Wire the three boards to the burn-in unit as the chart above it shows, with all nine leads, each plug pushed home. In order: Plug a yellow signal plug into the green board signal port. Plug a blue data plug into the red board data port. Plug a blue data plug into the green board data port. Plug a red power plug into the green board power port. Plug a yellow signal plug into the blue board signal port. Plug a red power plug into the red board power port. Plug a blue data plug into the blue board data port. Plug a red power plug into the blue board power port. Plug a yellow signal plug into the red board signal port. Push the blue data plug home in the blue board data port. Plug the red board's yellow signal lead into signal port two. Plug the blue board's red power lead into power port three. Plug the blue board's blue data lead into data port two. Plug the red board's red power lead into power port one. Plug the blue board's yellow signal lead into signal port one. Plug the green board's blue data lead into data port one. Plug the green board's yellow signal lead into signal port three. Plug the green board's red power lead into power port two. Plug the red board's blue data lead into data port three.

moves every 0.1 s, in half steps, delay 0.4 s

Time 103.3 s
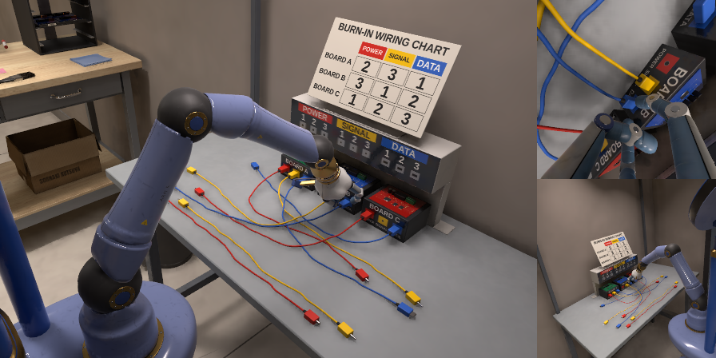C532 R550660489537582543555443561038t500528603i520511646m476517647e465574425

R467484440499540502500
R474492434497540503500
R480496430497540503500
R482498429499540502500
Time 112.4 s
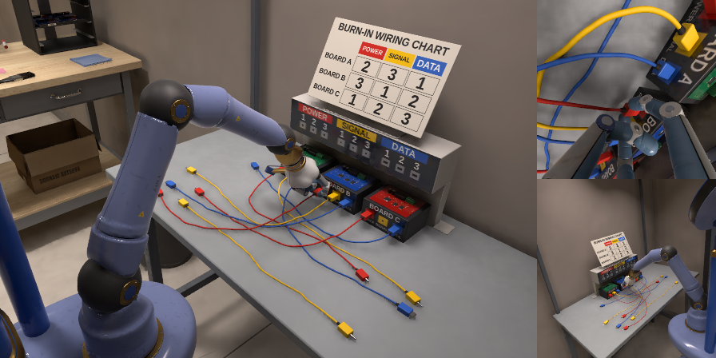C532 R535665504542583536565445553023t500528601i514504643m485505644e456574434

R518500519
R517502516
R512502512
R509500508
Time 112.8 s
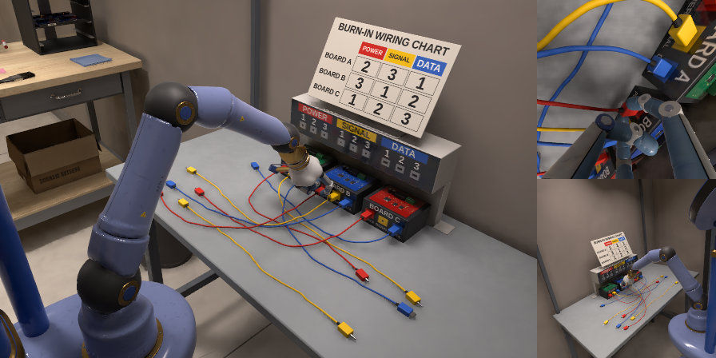C532 R537665506542583536565445553022t500528601i514500641m485501643e457576436

hold
hold
R502500501
R495500496
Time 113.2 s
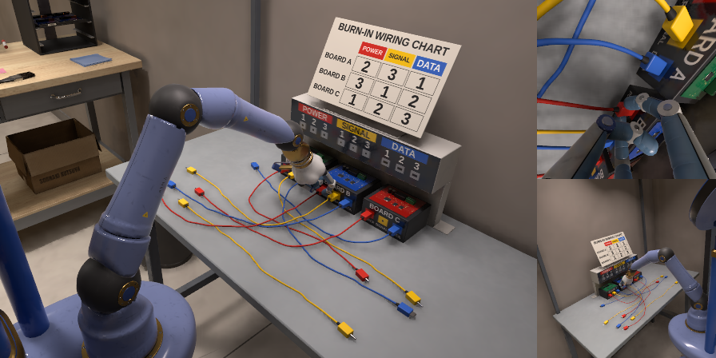C532 R539665508542584536565445553022t500528601i513497640m485498642e459577437

R492500492
R492500492
R495500496
hold
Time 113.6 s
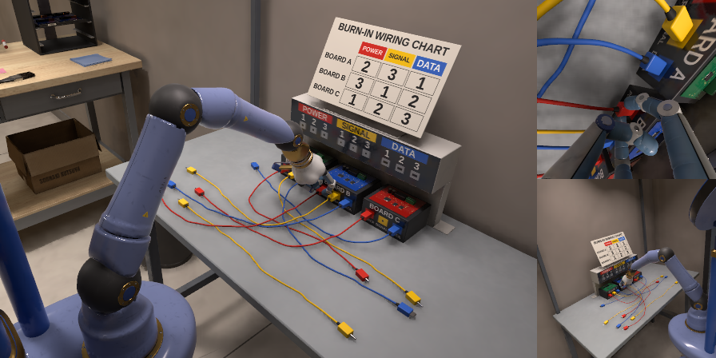C532 R539665508542583536564445553022t500528601i513499641m485499643e458577437

hold
hold
hold
Ri507504499m493504499
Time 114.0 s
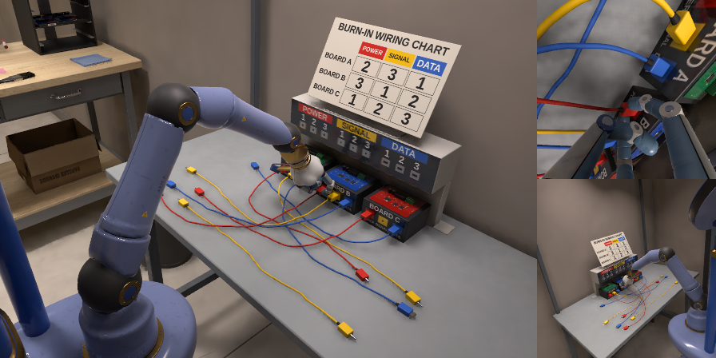C532 R538665507542583536564444553022t500528601i514503643m485504644e457576436

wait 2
Rt500500501i508506500m493505500
Rt500500502i503504503m498504502
Ri499503503m501503503
Ri496501503m503501503
Ri497501502
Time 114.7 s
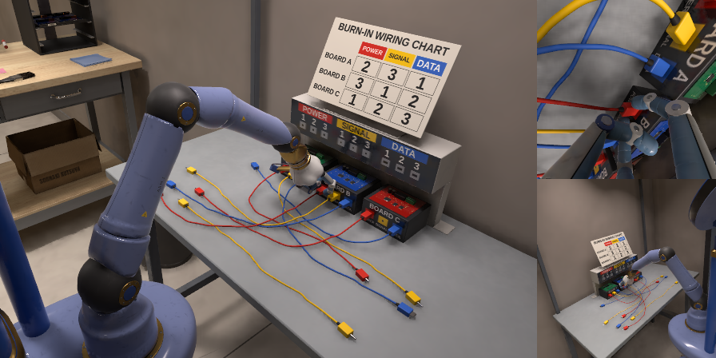C532 R538665507542583536564444553032t500528601i520507642m479507643e457576436

hold
Rm501500500
Ri500500501
hold
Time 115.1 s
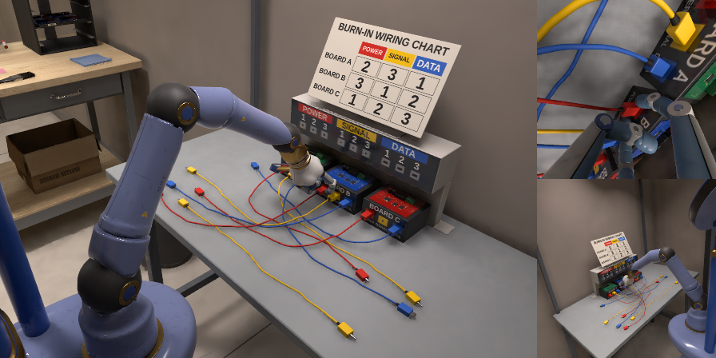C532 R538665507542583536564444553034t500528603i520511645m479511646e457576436

R499498497
R495492496
R489484491
R476468479500506500500
R464454467500512500500
R451450453500522500500
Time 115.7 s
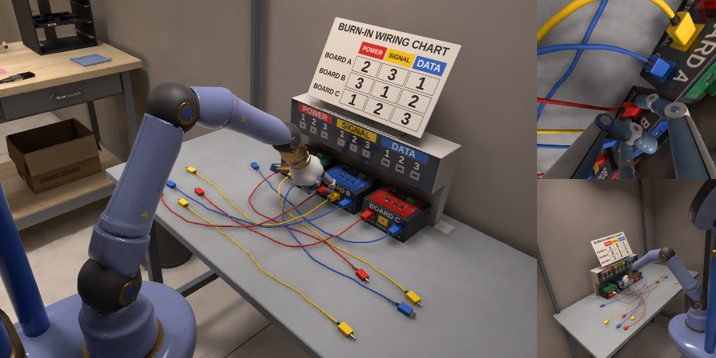C532 R538665507542583536564444553034t500528603i520511647m480511646e457576436

R447454442499532502500
R461466429499538502500
R482480416497540501500
R500490409497540501500
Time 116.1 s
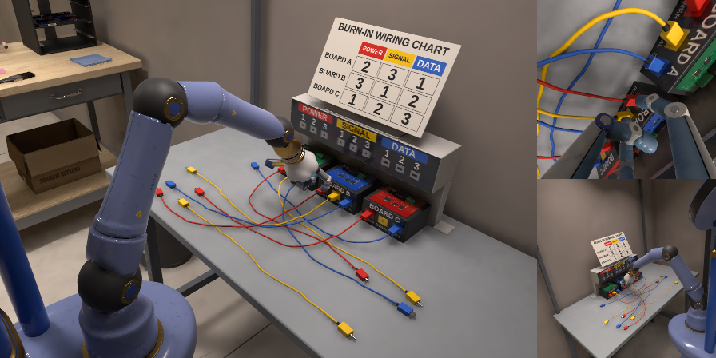C532 R532657501544583534567444548034t500528603i520511647m480511646e447570429

R509496404497540501500
R513498399497540501500
R515498400499538502500
R515498400499538502500
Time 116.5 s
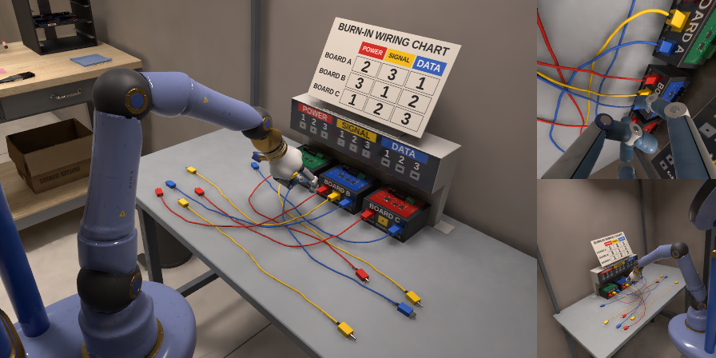C532 R525652487550583523577445532034t500528603i520511647m480511646e439566423

R514500402497540501500
R514500402497540501500
R515500400498540499500
R516498398498540499500
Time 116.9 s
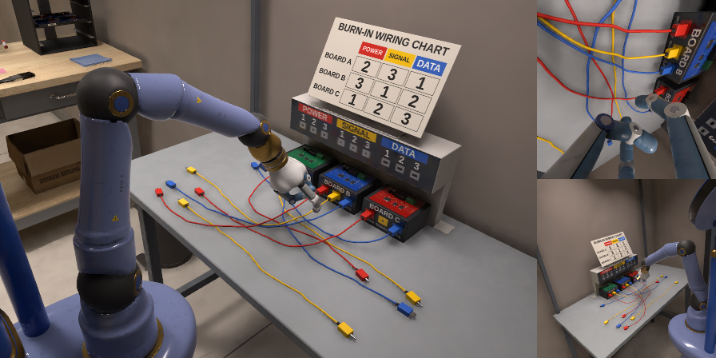C532 R527651466554584508583446509034t500528603i520511647m480511646e437563414

R517498400497538501500
R516500402497538501500
R516502402499540502500
R515510404499540502500e505502519
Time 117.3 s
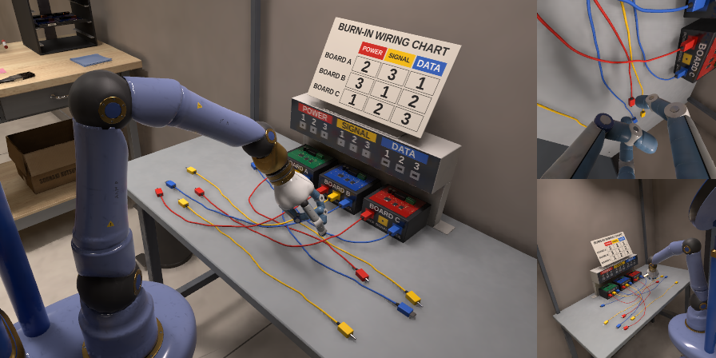C532 R530651445553584493583446485034t500528603i520511647m480511646e437562407

R515518409498538499500e508506538
R514526417498534499500
R513532425497532501500
R512530442497526501500
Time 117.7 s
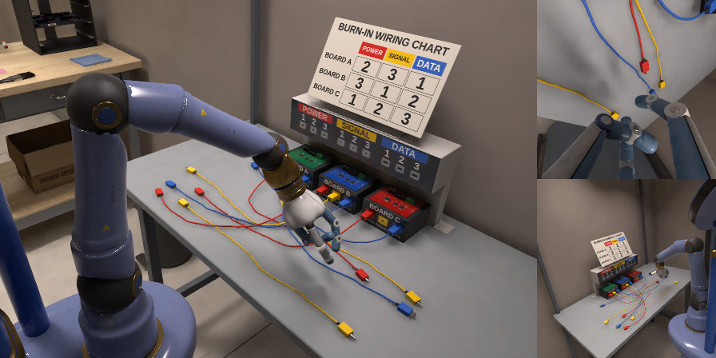C532 R533651423548585478576447463034t500528603i520511647m480511646e438562404

R509524458498518499500
R506516472500512500500
R502510481500508500500
R501504492
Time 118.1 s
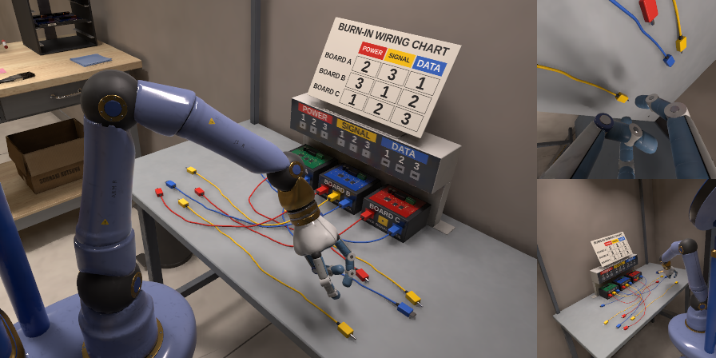C532 R536657405540585466564447445034t500528603i520511647m480511646e441564414

hold
R500500500
hold
hold
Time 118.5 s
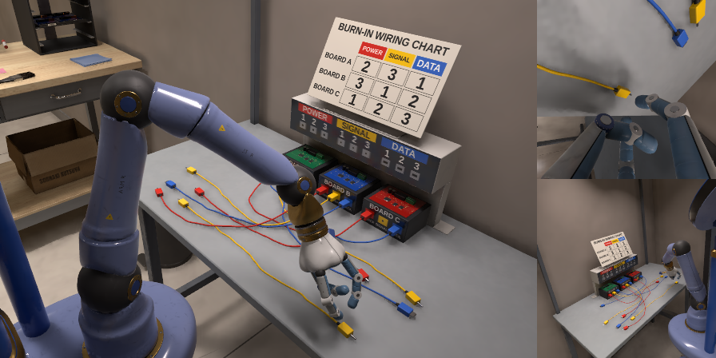C532 R537661397536585461558447438034t500528603i520511647m480511646e445566420

hold
R501514503500506500500
R503532503500510500500
R503544503500510500500
R501544503500510500500
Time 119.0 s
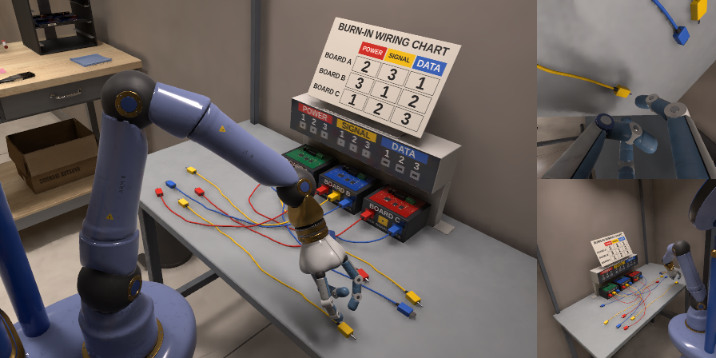C532 R537661397536585461558447438034t500528603i520511647m480511646e445566420

R499534502
R501522503
hold
R500502500
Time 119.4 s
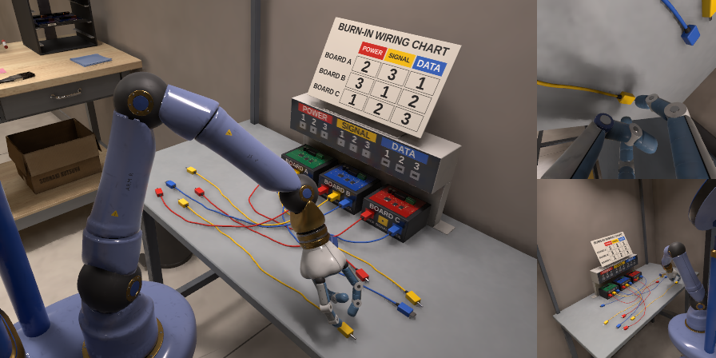C532 R537668398534585459554447435034t500528603i520511647m480511646e450570428

hold
hold
Ri492496500m507496501
Ri486492493m514492494
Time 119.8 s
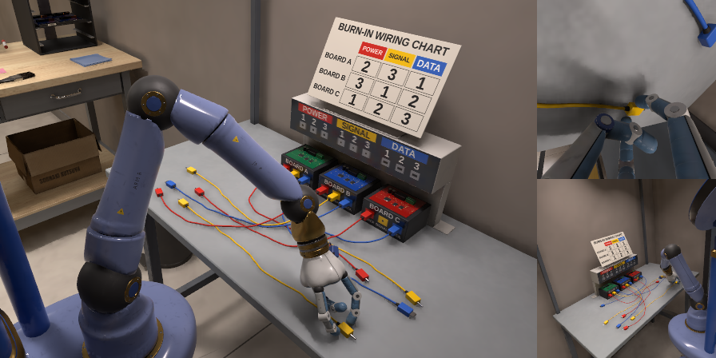C532 R537672398533585458553447434034t500528603i520511647m480511646e451571430

Ri486492493m514492493
Ri486492492m515493492
Ri484496492m516496492
Rm518499492
Ri484498492
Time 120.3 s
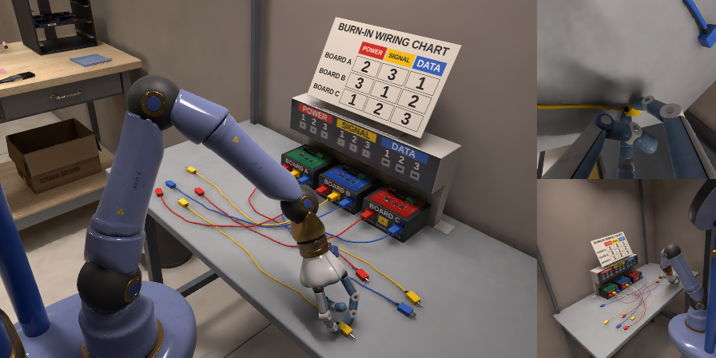C532 R537672398533585458553447434024t500528603i514505645m485505645e451571430

hold
Rt500500498
hold
hold
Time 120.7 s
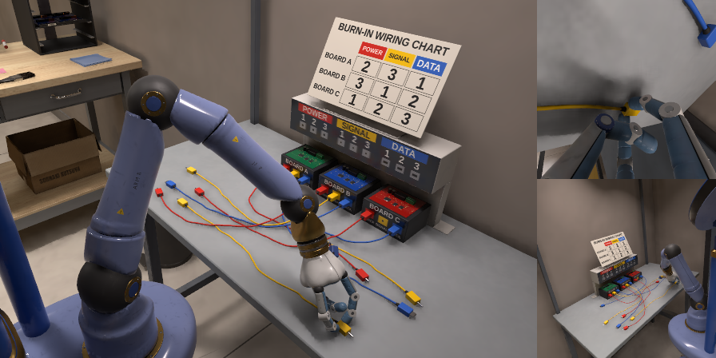C532 R537672398533585458553447434023t500528603i514504644m486504644e451571430

R497492501
R497480503
R492460509500492500500
R487442514500482500500
R482436516501472498500
R482442521500466500500
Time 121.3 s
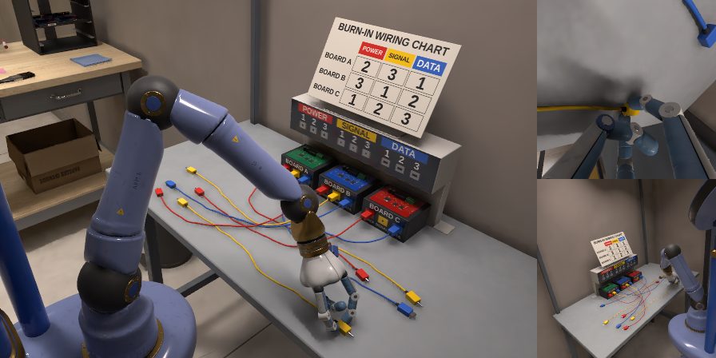C532 R537671398533585458553447434023t500528601i514504644m486505644e451571430

R490456528500464500500
R501468538500464500500
R510482548500464500500
R517492557500464500500
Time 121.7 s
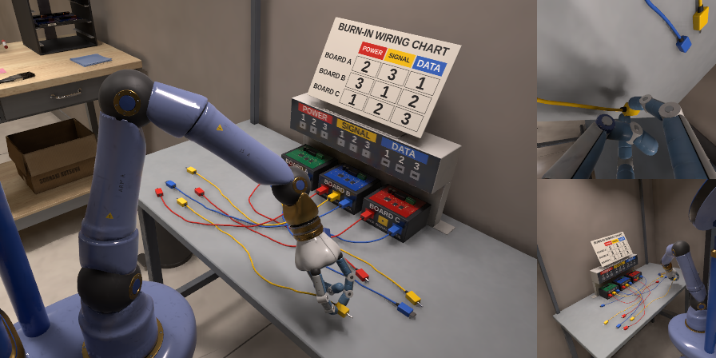C532 R535660401539585463560447441023t500528601i514504644m486505644e442565418

R523500562498462499500
R526502561501462498500
R526502561501464498500
R526502561501462498500
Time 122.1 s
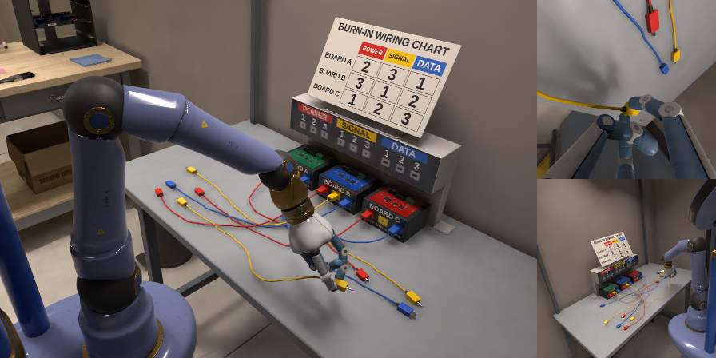C532 R535653409547585475574447459023t500528601i514504644m486505644e438562401

R526504561501462498500
R527504559503464499500
R529502560502462501500
R529502560502462501500
